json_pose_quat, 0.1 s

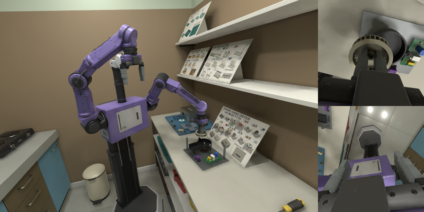R 351 -74 598, 0 0 -100, 0 -100 0, 94. L 467 385 136, 0 1 -100, 93 -36 -1, 16. Base. Camera 975 -497 682, -70 65 -30, 70 71 -8
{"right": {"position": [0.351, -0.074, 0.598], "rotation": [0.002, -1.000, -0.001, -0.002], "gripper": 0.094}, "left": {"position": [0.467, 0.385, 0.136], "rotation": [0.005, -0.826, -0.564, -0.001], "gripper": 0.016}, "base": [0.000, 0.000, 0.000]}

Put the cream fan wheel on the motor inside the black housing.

{"right": {"rotation": [0.002, -1.000, -0.001, -0.003]}, "left": {"position": [0.503, 0.366, 0.120], "rotation": [-0.001, -0.833, -0.553, -0.003], "gripper": 0.000}}
